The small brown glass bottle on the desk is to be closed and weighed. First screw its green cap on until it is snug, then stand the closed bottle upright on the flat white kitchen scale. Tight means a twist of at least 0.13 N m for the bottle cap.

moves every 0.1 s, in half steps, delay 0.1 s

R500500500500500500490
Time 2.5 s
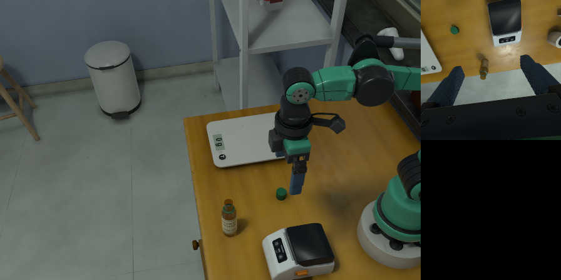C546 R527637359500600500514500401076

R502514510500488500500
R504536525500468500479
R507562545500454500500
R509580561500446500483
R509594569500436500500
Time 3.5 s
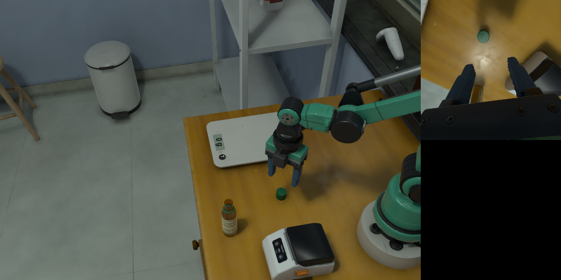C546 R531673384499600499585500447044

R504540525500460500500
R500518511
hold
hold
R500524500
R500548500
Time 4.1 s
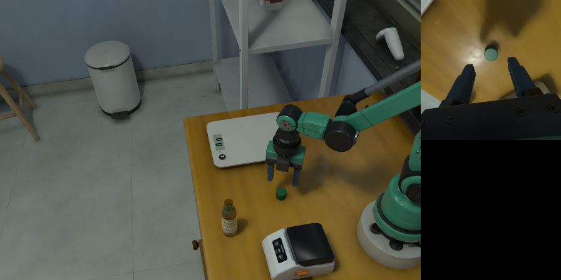C546 R531680388500600500595500468044

R500556500
R501548499
R501536499
R500524500
R500512500
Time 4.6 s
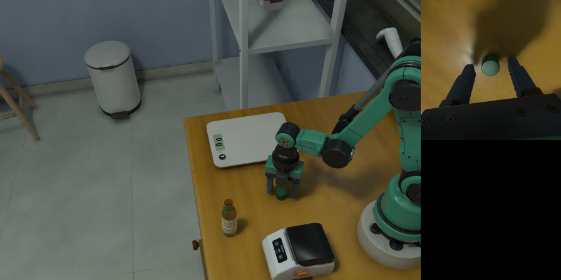C546 R531692388500600500595500468044

hold
R500500500
R500500500500498500460
R500500500500498500460
R500500500500500500460
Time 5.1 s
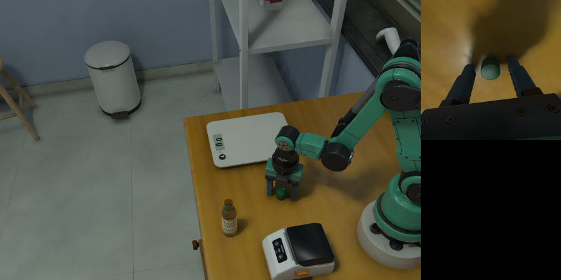C546 R532693388500600500595500469043

R500500500500500500460
R500500500500500500478
hold
R500496500
R499476501
R499454501
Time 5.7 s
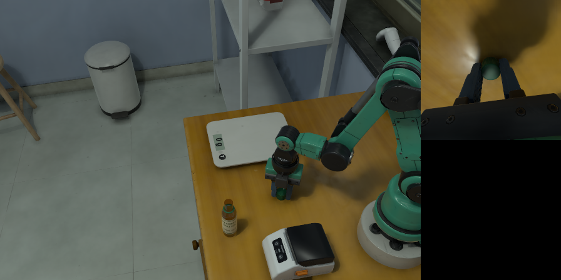C546 R531693388500600500595500469023

R500444500
R500446500
R500466500
hold
hold
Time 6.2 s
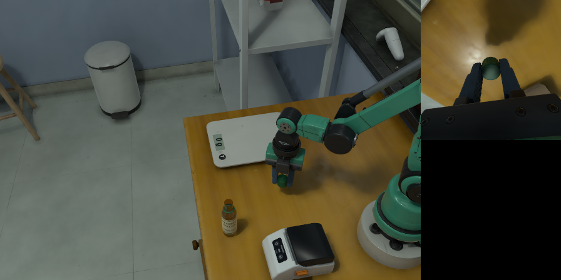C546 R531681388500600500595500469023

hold
R491478492500476500500
R480454484500450500500
R465432473500428500500
R452422463500412500500
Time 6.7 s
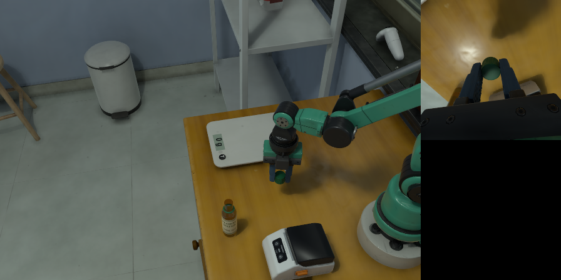C546 R528674386500600500600500492023

R438428452500402500500
R427440443500394500500
R419460437499394501500
R417478436499400501500
R429492447499416501500
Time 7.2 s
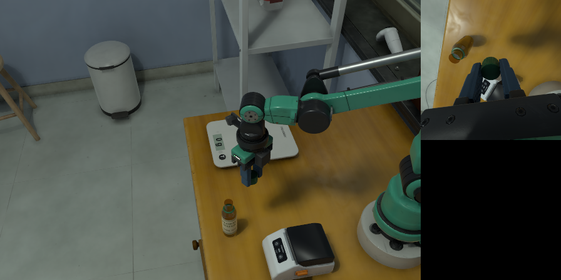C546 R508659371501600500561499579023

R448498459499434501500
R471502478499462501500
hold
hold
R500500500
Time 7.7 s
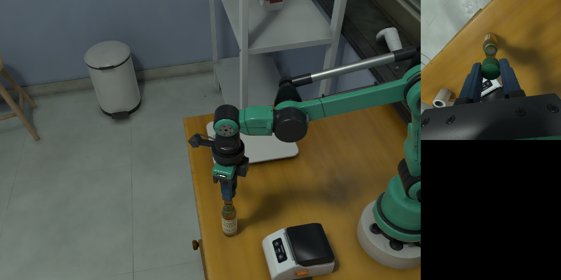C546 R501659366500600500534500594023

R500504500
R499522501
R494540503
R496542502
R499534501
R500526500
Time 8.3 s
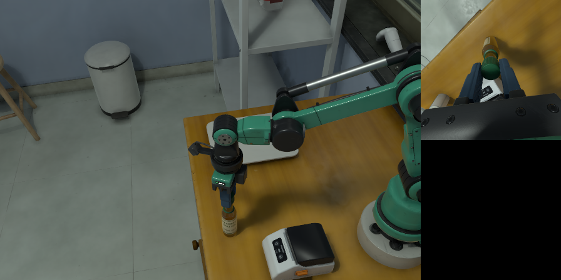C546 R501666366500600500534500594023

R500524500
R500516500
R500506500
hold
hold
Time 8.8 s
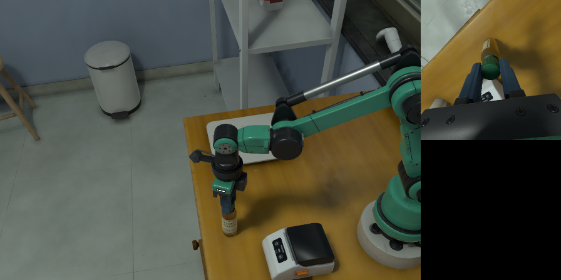C546 R501669366500600500534500594023

R500506500500528500500
R500506500500560500500
R500506500500586500500
R500508500500604500500
R500508500500614500500
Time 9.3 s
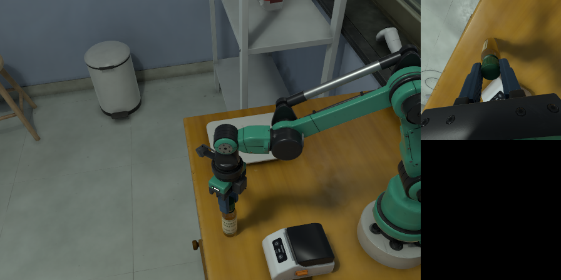C546 R501669366500600500565500576023

R500508500501614499500
R500508500501614499500
R500510500500616500500
R500510500500614500500
R500510500500614500500
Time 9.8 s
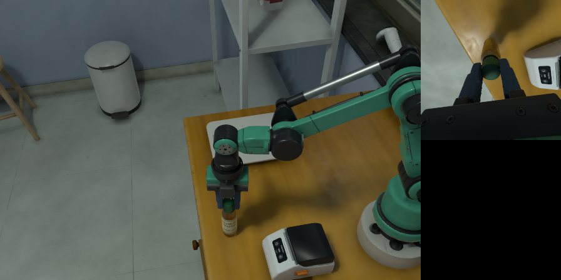C546 R500670366499600500598500482023

R500512500499616499500
R500512500499616499500
R500512500500616497500
R500512500501616499500
R500514500500614500500
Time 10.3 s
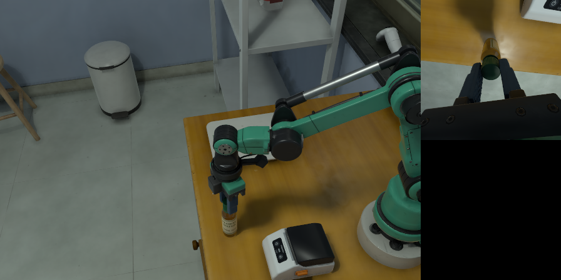C546 R500670366500600500535500406023

R503514500500614500500
R503514500499616499500
R500516500499614499500
R500516500499616499500
R501516499500614500500
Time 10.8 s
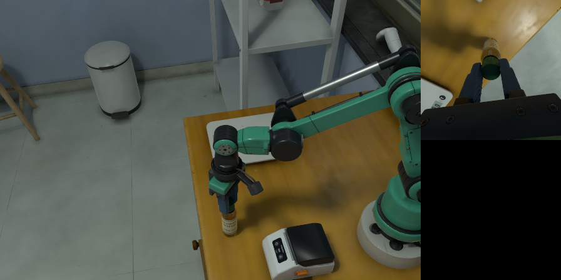C546 R500670366500600500429500429023

R501516499500614500500
R501516499500616500500
R500516500499614501500
R500516500499614501500
R500516500499614501500
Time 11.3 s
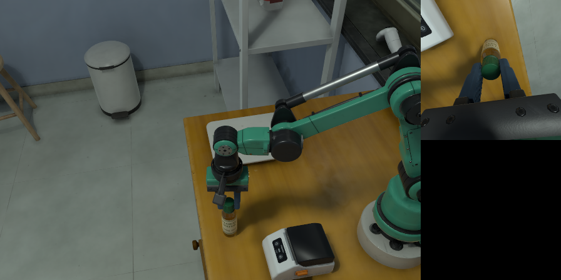C546 R500670366500600501401500515023

R501516499500610500500
R501516499500570500500
R499516499499530501500
hold
hold
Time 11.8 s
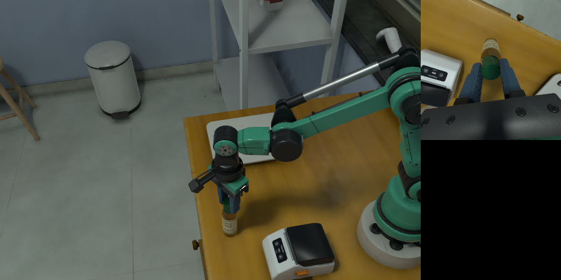C546 R501670366500600500435500576023

R499494499
R499472499
R500454500500500500500
R501452501
R500470500
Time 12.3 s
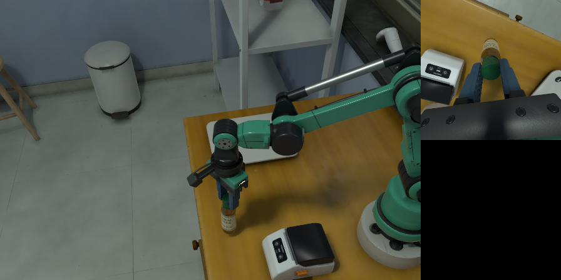C546 R500665366500600500436500577023

R500488500
hold
hold
R508498529500510500500
R518498563500522500500
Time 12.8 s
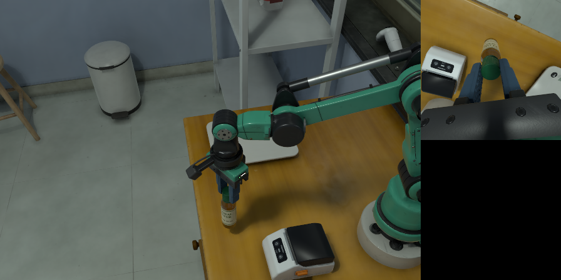C546 R501661366500600500436500577023

R525500587500530500500
R530500600500534500500
R532500607500538500500
R532500607501538499500
R530500608501538499500
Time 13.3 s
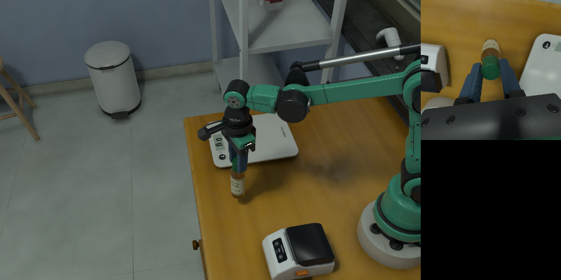C546 R507661388500600499458501591023

R530498605501536501500
R532498607501534501500
R532500607501534499500
R530500608501532499500
R529502604500530500500
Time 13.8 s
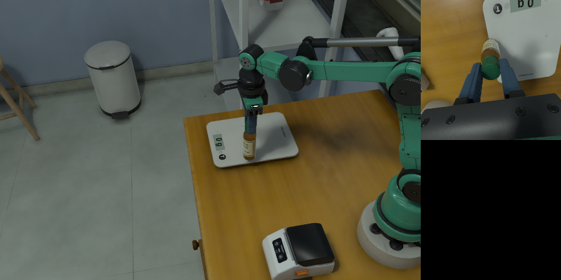C546 R516661416500600500490500600023

R525510590500524500500
R520520566501518499500
R510522536
R503518514501504501500
hold
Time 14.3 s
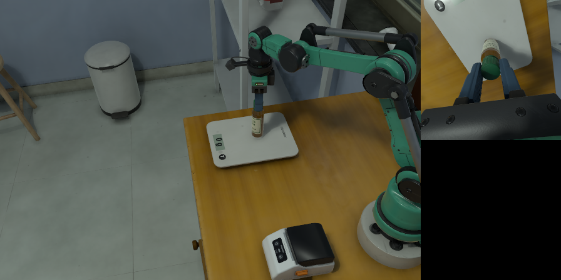C546 R522665437500600500509500600023

R500502500500500500500
hold
hold
R500502500500500500527
hold
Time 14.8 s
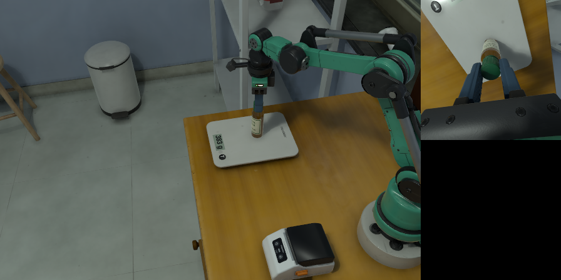C546 R522666437500600500510500600023

hold
hold
hold
hold
R499484499500500500515
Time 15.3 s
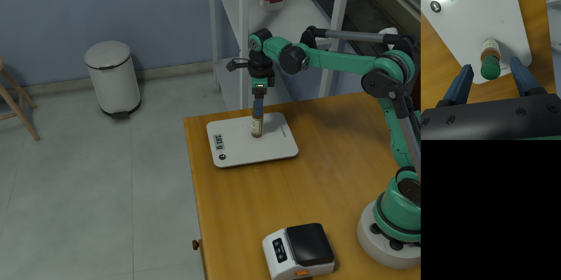C546 R522666437500600500510500600050

R499456499
R507430493500500500512
R521418478
R527420468
R530436462
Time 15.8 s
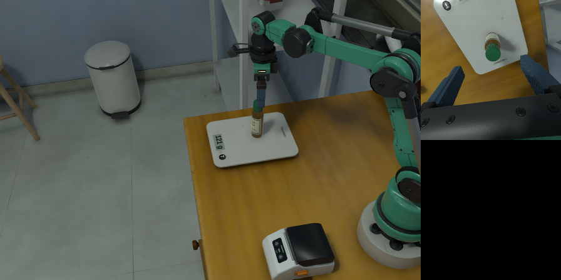C546 R524653435500600500510500600076

R525460471
R512482487
R503496497
hold
hold
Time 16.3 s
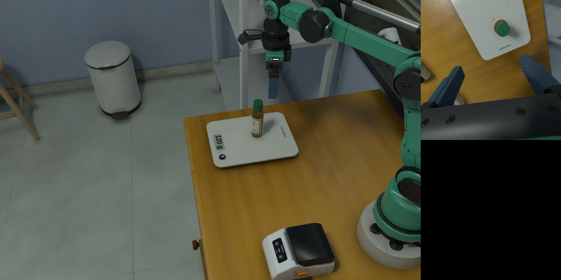C546 R528643429500600500510500600076

hold
hold
hold
hold
hold
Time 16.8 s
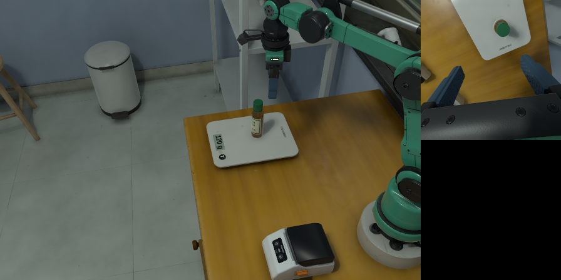C546 R528643429500600500510500600076

hold
hold
hold
hold
hold
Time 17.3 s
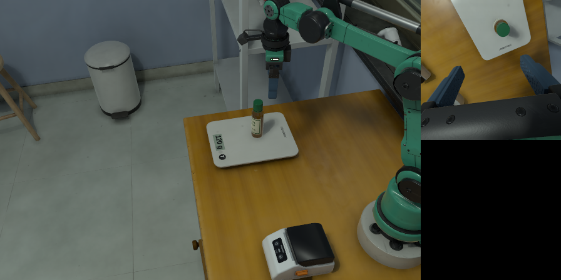C546 R528643429500600500510500600076

done
